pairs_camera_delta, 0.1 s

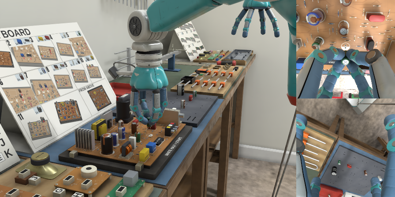R 347 -216 1080, 0 96 27, -64 21 -74, 126, tips 0 -73 123, 72 0 123, 0 72 123, -72 0 123. L 3 48 773, 2 96 27, -42 -24 88, 7, tips 0 11 123, 11 0 122, 0 -10 123, -10 0 123. Base. Camera 296, 0 -96 -27

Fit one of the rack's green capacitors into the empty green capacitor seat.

R: position x=+0 y=+0 z=+0 | L: position x=+0 y=+11 z=+3 rotation rx=+0.0 ry=+0.2 rz=+0.3 grip=-7 thumb thumb_x=+0 thumb_y=-9 thumb_z=-5 index index_x=-12 index_y=+0 index_z=-7 middle middle_x=+0 middle_y=+15 middle_z=-8 ring ring_x=+14 ring_y=+0 ring_z=-8 | base forward=+0 left=+0 turn_left=+0.0
